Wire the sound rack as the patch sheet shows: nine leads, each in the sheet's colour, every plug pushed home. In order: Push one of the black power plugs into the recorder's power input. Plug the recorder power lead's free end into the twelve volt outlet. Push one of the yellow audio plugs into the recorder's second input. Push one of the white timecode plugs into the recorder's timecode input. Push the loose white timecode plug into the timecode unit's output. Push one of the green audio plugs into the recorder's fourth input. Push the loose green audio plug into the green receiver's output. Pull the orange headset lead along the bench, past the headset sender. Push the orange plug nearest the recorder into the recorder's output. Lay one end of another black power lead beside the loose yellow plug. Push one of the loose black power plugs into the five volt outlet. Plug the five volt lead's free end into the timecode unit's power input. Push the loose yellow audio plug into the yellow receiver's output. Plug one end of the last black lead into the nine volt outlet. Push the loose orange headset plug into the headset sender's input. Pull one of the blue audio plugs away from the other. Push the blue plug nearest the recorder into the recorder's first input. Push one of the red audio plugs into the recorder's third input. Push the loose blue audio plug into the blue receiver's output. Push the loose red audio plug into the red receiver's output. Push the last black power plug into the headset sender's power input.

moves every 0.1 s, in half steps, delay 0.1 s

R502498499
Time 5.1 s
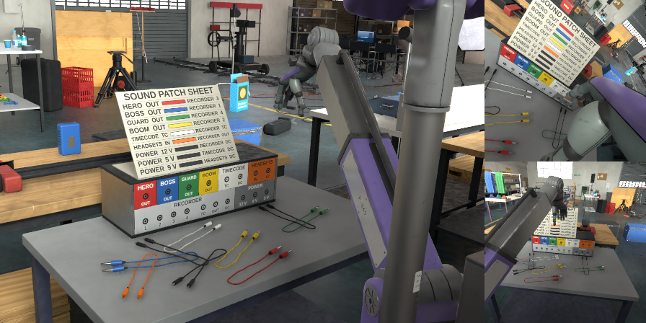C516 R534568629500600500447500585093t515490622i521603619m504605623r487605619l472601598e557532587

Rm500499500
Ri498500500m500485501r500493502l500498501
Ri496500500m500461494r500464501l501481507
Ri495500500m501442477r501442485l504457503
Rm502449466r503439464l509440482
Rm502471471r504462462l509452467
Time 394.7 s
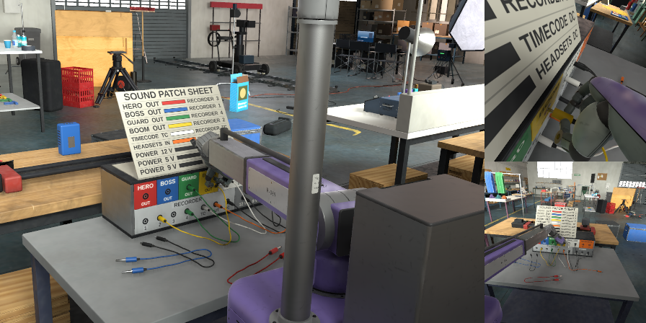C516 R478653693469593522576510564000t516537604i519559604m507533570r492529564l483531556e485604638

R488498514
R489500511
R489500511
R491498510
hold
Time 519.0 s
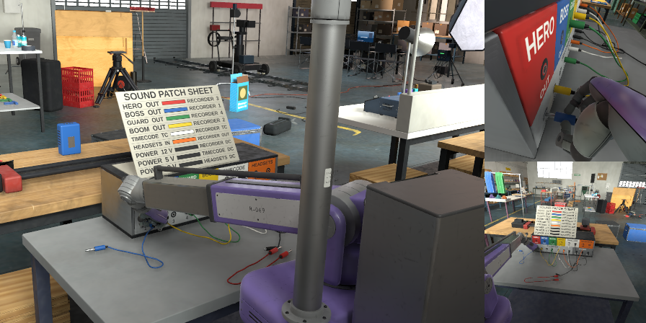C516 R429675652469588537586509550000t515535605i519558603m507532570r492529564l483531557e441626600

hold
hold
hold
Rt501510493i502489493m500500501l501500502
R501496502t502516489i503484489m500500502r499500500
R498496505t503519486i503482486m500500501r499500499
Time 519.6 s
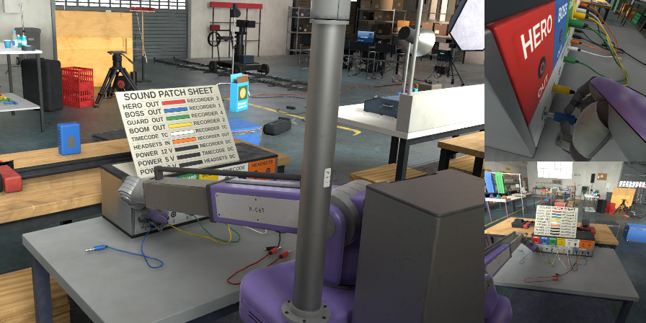C516 R429675652470588537586509550000t515535605i522557603m507532571r492529564l483531557e441626600

R495496509t503520486i501484488l500500501
R493498509i502483487m500500499
R495498509i503482486l501500500
R495500509m500500499l501500500
R496500510
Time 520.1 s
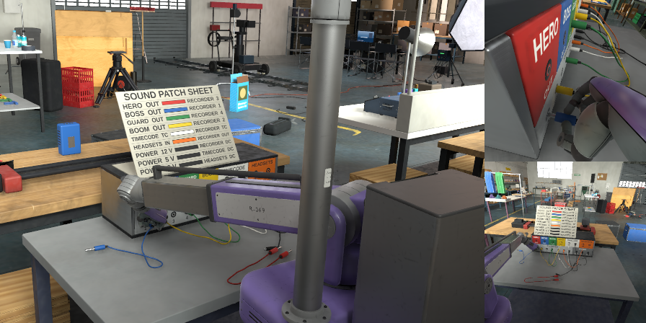C516 R428675653470588537586509550000t513536605i520557603m507532571r492529564l483531557e440626602

R494500511
R492498512
R491498515
R489500515
R491500515
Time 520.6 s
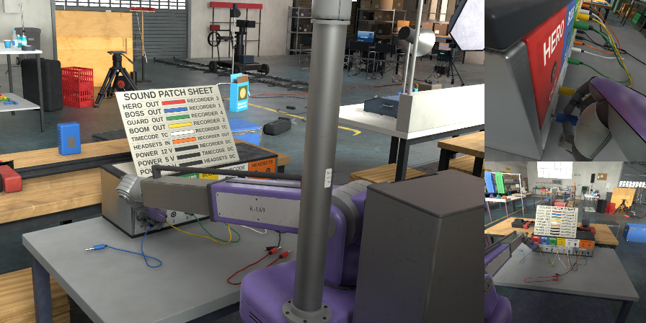C516 R427675655470588537586509550000t511536605i520557603m507532570r492529564l483531557e438626603

hold
hold
Rt508519487
hold
hold
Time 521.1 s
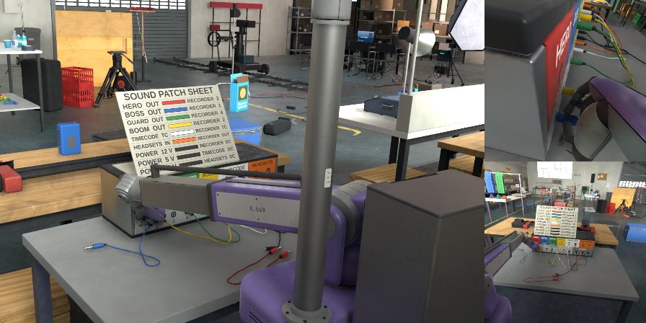C516 R426675656469588537586509550000t512536605i520557603m507532570r492529564l483531557e438626604

hold
R497500508
R495500509
R494502511
R494502511
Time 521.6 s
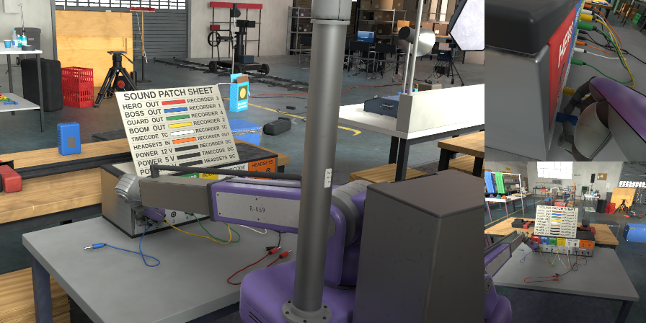C516 R426675656470588537586509550000t512536605i520557603m507532570r492529564l483531557e437626604

hold
R501500502
hold
hold
hold
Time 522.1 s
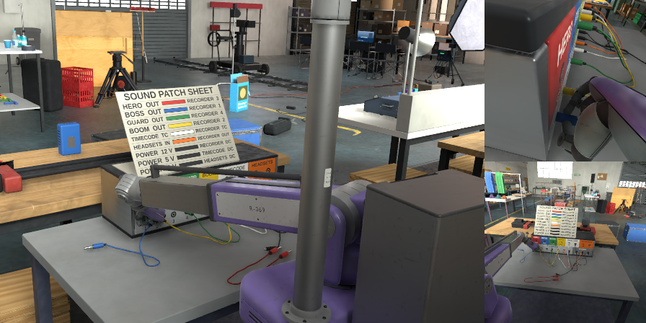C516 R426675656469588537586509550000t512536605i520557603m507532570r492529564l483531557e438626604

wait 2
R501498502
Rt506515490i502486491r500500499
R500498500t502506497i501495497
Rt500499500i500501500r499500500l499500500
Rr499500500l499500500
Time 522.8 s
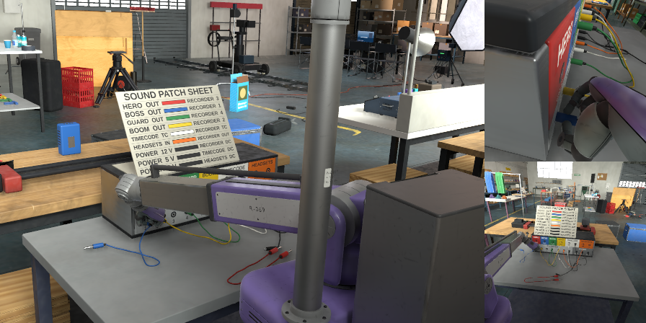C516 R426675656469588537586509550000t512535605i520559604m507532570r492529564l482531557e438626604

Rt500499500r499500500l501500500
Rt500499500i500501501r501500500l501500500
Rt500496501i500503501
Rt501492500i499508502m500501505r500500503l500500502
Rt503493499i498508501m500502510r499501506l500500508
Rt504498499i498505501m500502511l500501510
Rt504501499i499500500m499503510l500500505
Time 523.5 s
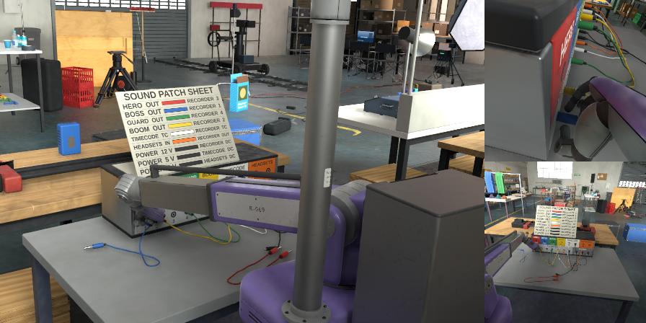C516 R425675656469588537586509550008t514527605i518567605m507533577r491529569l482531561e438626604

Rm499502507r500501503l501500505
Rm500501503r500501503l501500505
Rt501501500m500501502r500501503l500501506
Rm500501502r500501503l500502504
Rm500501503r500500502l500501502
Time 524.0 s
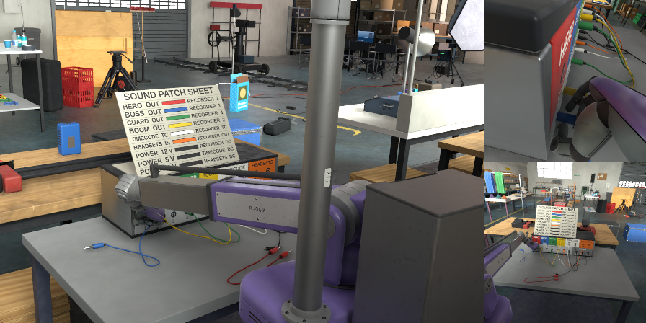C516 R426675656469588537586509550007t517529604i518566605m506536585r491531576l482531569e438626604

R504494498m500501503l500501502
R507486495r500500501
R513478490
R521472482m500500499
R528470475500502500500m500500499
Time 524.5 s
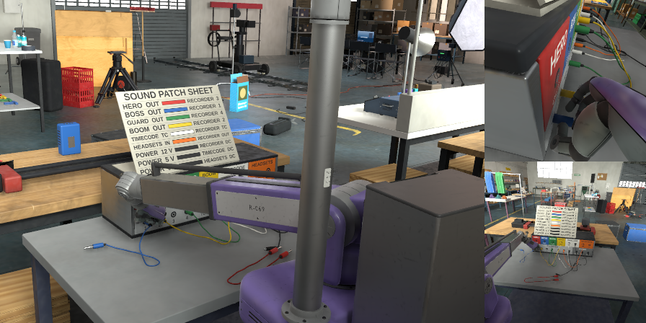C516 R427672654469588537586509550006t518530604i518566605m506536588r491532578l481532571e440623602

R532472469502506499500
R540476466501514497500
R551478461498520496500
R563474454498524496500
R572470445498526494500
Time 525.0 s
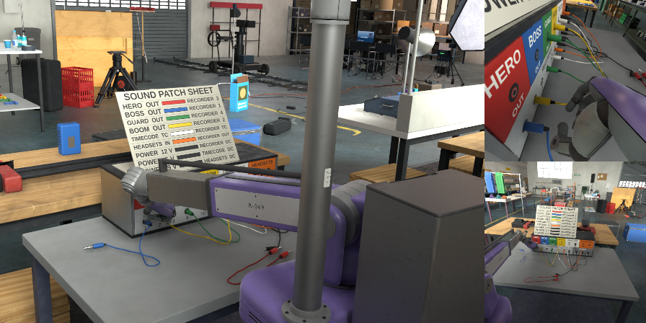C516 R439666645476588540592507539006t518530604i518566605m506536587r491532578l481532571e446617594

R579472447499528494500
R583482456500532496500
R588494467498536496500
R589504475498538496500
R592508482498538496500
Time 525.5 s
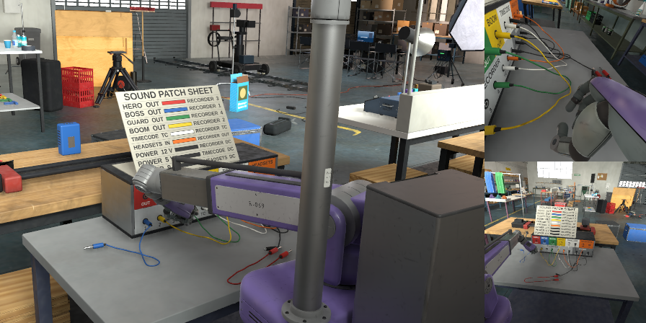C516 R460662635490589545599504513006t518530604i518566605m506536587r491532578l481532571e456615589

R596508485498538496500
R597508487498538496500
R595510488498538496500
R595512488498538496500
R592510487498536496500
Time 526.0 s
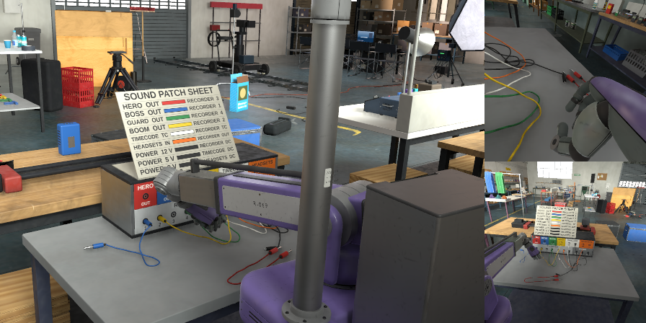C516 R484665631507589544598502481006t518530604i518566605m506536587r491532578l481532571e469617593

R590510488501536497500
R588512487501536497500
R587514489498534496500
R583518491499530498500
R580524494499526498500
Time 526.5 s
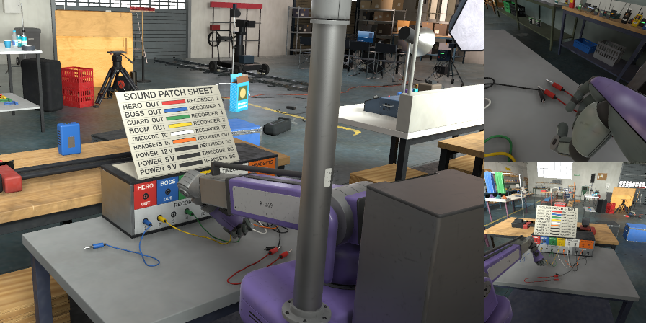C516 R506669628521589541588501453006t518530604i518566605m506536587r491532578l481532571e484621598

R580528499499522498500
R574528501500522500500
R563528499500520500500
R547530497500516500500
R536530498
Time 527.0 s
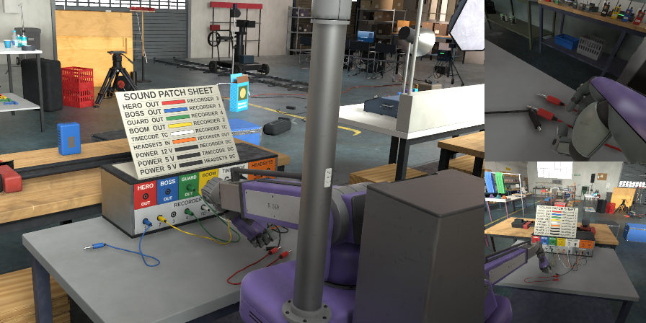C516 R522676628528589536579500439006t518530604i518566605m506536587r491532578l481532571e497627603

R523528497500504500500
R510526498
R504518498
R502508499
hold
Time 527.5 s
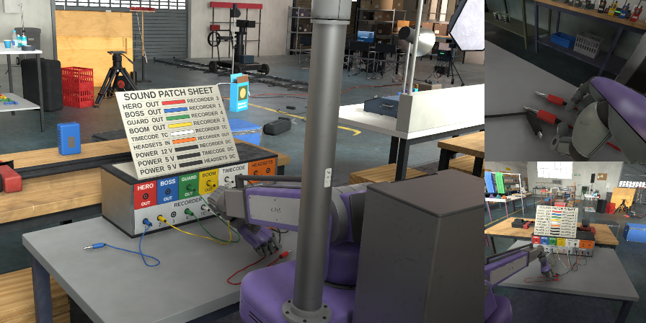C516 R525682627529589536578500437006t518530604i518566605m506536587r491532578l481532571e499632603

hold
R500500500
R502504504
R505506507498500501500
R506508508
R505508507
R506508504500502500500
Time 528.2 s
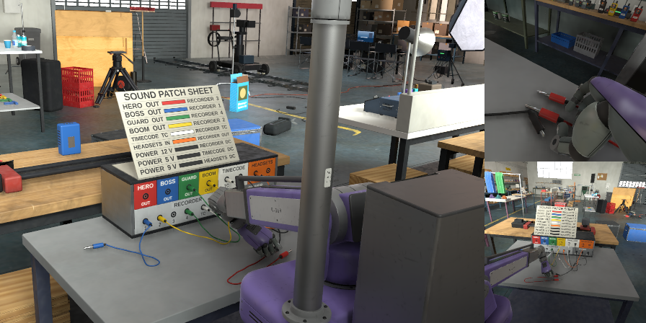C516 R526683629528589535578500437006t518530604i518566605m506536587r491532578l481532571e500633605

R506508504
R504510505
R503510503
R503508503
R504506505
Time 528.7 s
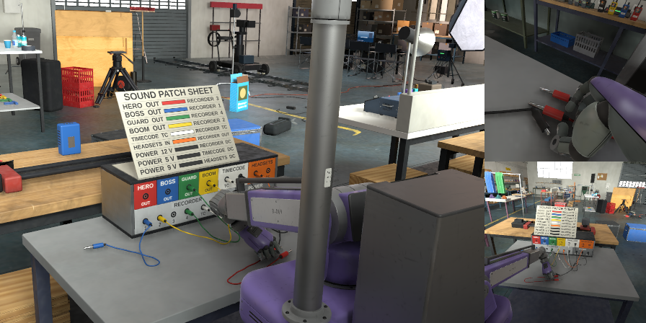C516 R527686630529589535577500436006t518530604i518566605m506536587r491532578l481532571e500635606

R506504508
R508502508
R508500508
R508500508
R508500508
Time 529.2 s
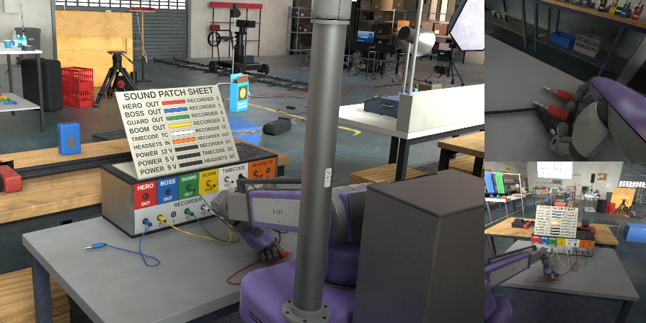C516 R528687632529589535577500436006t518530604i518565605m506536587r491532578l481532571e501636608

R506502504
R503504501i499501500
R502498499
Ri499501501
hold
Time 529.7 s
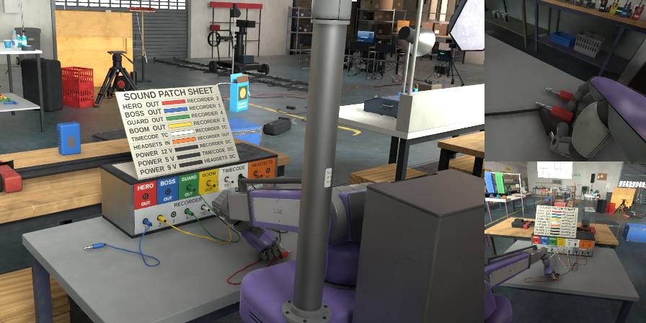C516 R529687632529589535577500436006t518530604i518566605m506536587r491532578l481532571e502636608

R501500502
hold
hold
R502500499
Rt500503500i500498500
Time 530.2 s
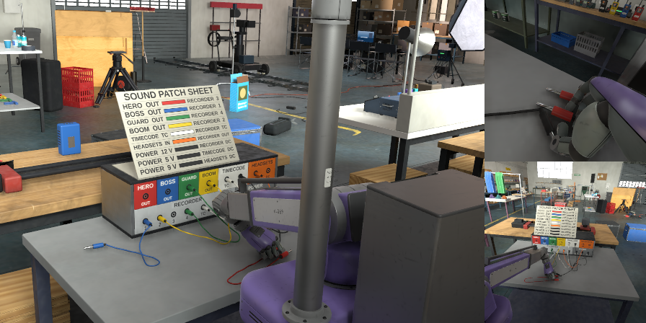C516 R529687632529589535577500436006t518530604i518566605m506536587r491532578l481532571e502636609

R504500498t500505500i501495499
R506500498
Ri501495499
Rt500502500i501495499
Rt500498499i500499499l501500500
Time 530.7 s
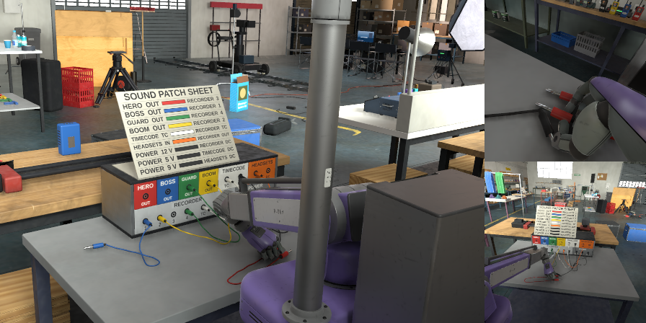C516 R529687632529589535577500436000t518534604i519561604m506536587r491532578l481532571e502636608

Rt500501498i500497498m500499496r500499496l501499497
Rm500498496l502499496
Rt500503499m500498496r500499496
Ri500498500m500498496r500499496l502499496
Rm500499496r500499496l501500497
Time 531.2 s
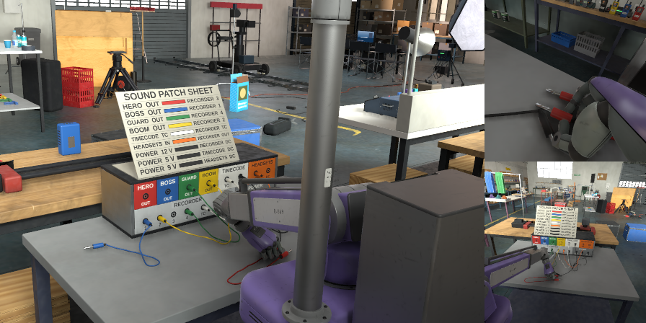C516 R529687632529589535577500436000t518534604i519560604m506534583r492531575l483531567e502636608

Rm500499496r500499496
Rr500500496
hold
R502500499t500502499i501495498m500500498r500500497l501500499
R502502499i501495497m500500497r500499496l501500498
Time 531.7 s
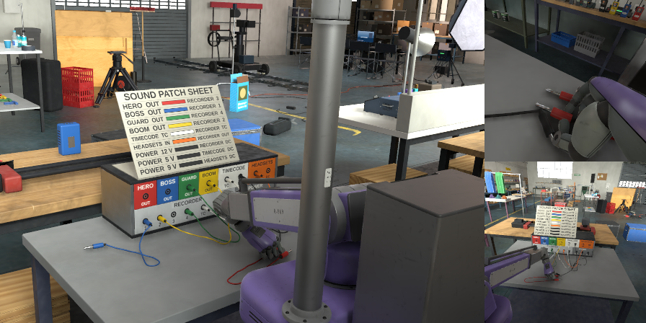C516 R529687632529589535577500436000t518535604i519560605m507533578r492530570l483531563e502636608

Rt500504499i501494497m500499496r500499496l501500497
R500502500t500504498m500499496r500499496l501500497
Rt500505498i501494497m500499496r500500496
Rt500506497i501493496m500500497r500500496l500500498
Rt500507497i501492496m500500497
Rt500507496i502491495
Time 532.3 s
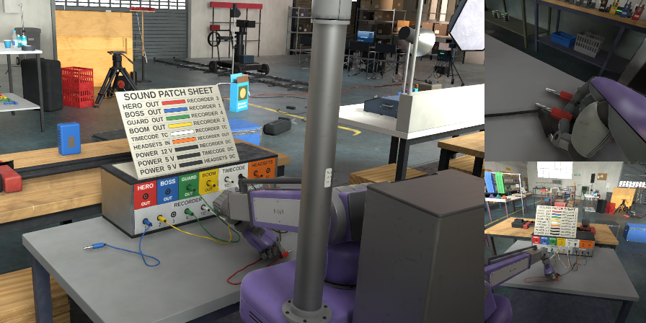C516 R529687632529589535577500436000t518535604i519559604m507533571r492529565l483531558e502636608

Rt500508496i502490495r499500498
R502498499i502490494l501500500
R502492499
R502484499t501509495l501500500
R501478497t501506497i502493496
R499476498t500503498i501495497
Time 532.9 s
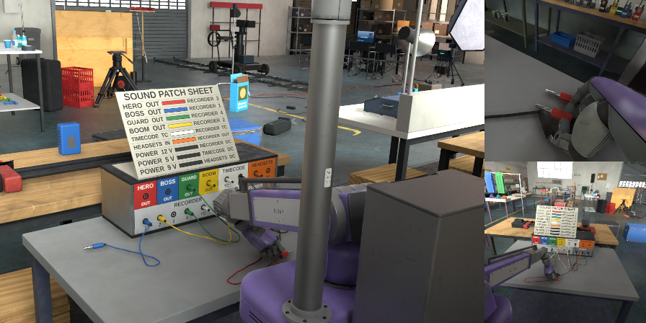C516 R529685632529589535577500436000t518535604i519559604m507532570r492529564l483531557e502634608

R496478500
R492480501m500500501l501500501
R490484502500496500500
R490486502500494500500
R489488500500488500500
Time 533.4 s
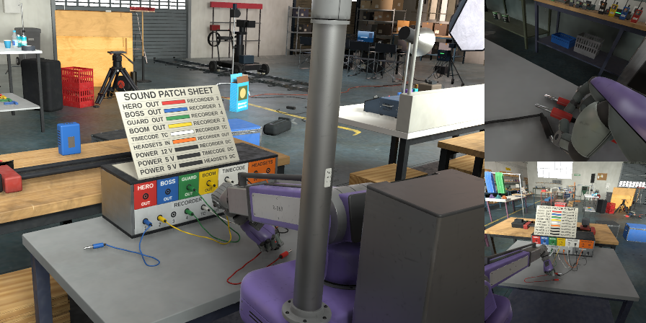C516 R527680632528589535578500438000t518535604i519560604m507532571r492529564l483531557e500630607

R487486499503482501500
R482484499503474501500
R477480501502470504500
R467482503502466504500
R457482507502464504500
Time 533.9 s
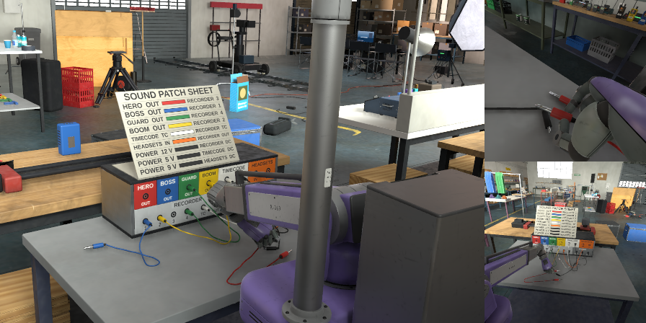C516 R522677633519589540589502454000t518535604i519560604m507532571r492529564l483531557e498626600

R453484507503464503500
R450484504502464504500
R451486503502464504500i501494497
R453488503500464504500
R454490504500464504500
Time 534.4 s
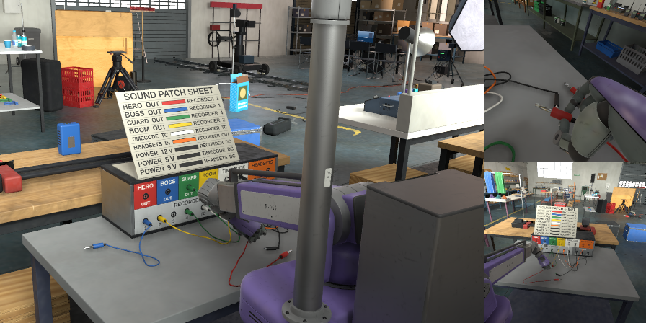C516 R509673634504589545599504484000t518535604i519560604m507532571r492529564l483531557e493623592

R453490507501462506500t500505497i501493496
R449492507501464506500t500504498i501494497m500500499
R447494503501464506500i501493497l501500500
R447496503500464504500i501494497
R450496506500464504500t501505497i502493496
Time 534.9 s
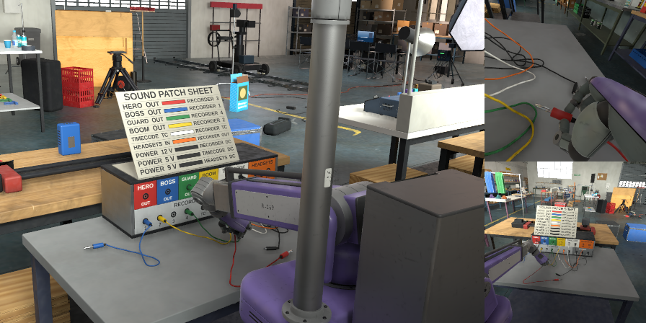C516 R495672636486589543598508515000t518535604i519560604m507532570r492529564l483531557e490621586

R451500512499464507500t501506497i502492496
R450502515499464507500t501507496i502491495
R450502521501468506500t501508496
R448502526500474504500t501509495i501490494
R443506535500478504500
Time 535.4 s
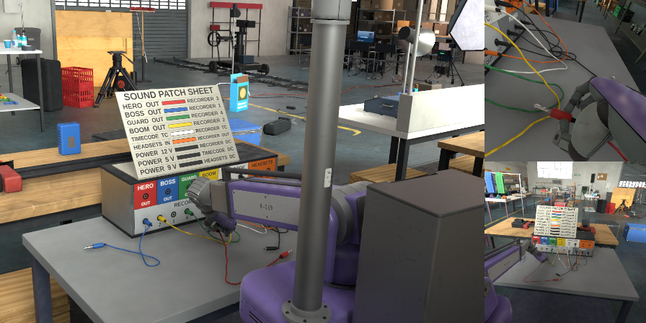C516 R481672639471589536589512543000t518535604i520559604m507532570r492529564l483531557e487621587

R440510543500482504500
R443512550499484503500
R447512553499484503500
R451512553499484503500
R454510550500486504500
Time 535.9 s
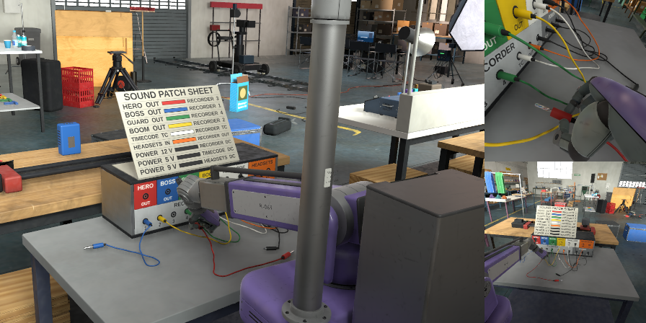C516 R466675651464588529581514556000t518535604i519559604m507532570r492529564l483531557e478623599

R463506542500488504500
R471502534499492503500
R477502527
R476502525501498502500t501506496i501493496
R479500522t501503498i501496498
